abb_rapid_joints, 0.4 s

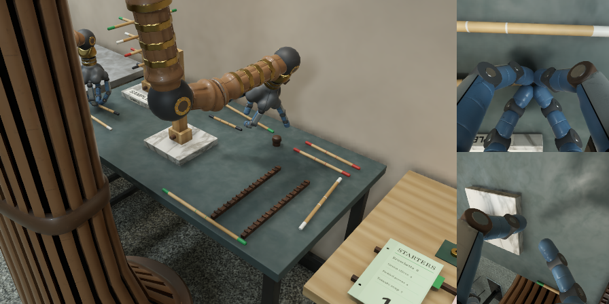R joints 4 0 12 94 30 -97 131, 548 -231 930, 8 49 -87, -80 -49 -35, 30, tips 0 -25 179, 146 0 158, 0 25 179, -144 0 160. L joints -93 -29 88 70 30 -71 -60, 515 503 791, 0 0 -100, -58 82 0, 8, tips 0 14 176, 14 3 176, -2 -14 176, -14 -2 176. Torso joints 657. Camera -573 -857 1657, 70 44 -56, 53 -84 1
T_ROB_R: MoveAbsJ [4.3,0.5,12.2,93.7,29.9,-96.8,131.1], vmax, fine, tool0;
T_ROB_R: g_MoveTo 29.6;
T_ROB_R: Set_thumb [0.0,-24.6,179.1];
T_ROB_R: Set_index [145.6,0.0,157.7];
T_ROB_R: Set_middle [0.1,24.6,179.1];
T_ROB_R: Set_ring [-143.7,-0.2,159.7];
T_ROB_L: MoveAbsJ [-93.4,-28.5,88.0,69.8,30.4,-71.2,-59.7], vmax, fine, tool0;
T_ROB_L: g_MoveTo 8.3;
T_ROB_L: Set_thumb [0.0,14.3,176.1];
T_ROB_L: Set_index [13.7,2.7,176.0];
T_ROB_L: Set_middle [-2.1,-13.6,176.1];
T_ROB_L: Set_ring [-14.0,-2.0,176.3];
Set_torso [656.8];

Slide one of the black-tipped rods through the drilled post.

T_ROB_R: g_MoveTo 29.8;
T_ROB_R: Set_thumb [0.0,-24.7,179.1];
T_ROB_R: Set_index [145.2,0.0,158.1];
T_ROB_R: Set_middle [0.2,25.1,179.1];
T_ROB_R: Set_ring [-146.5,-0.2,156.9];
T_ROB_L: MoveAbsJ [-92.6,-27.6,86.2,72.5,28.3,-72.6,-57.3], vmax, fine, tool0;
T_ROB_L: g_MoveTo 0.5;
T_ROB_L: Set_thumb [0.0,9.9,173.9];
T_ROB_L: Set_index [4.7,0.0,171.0];
T_ROB_L: Set_middle [0.1,-4.5,171.0];
T_ROB_L: Set_ring [-5.0,-0.2,171.1];
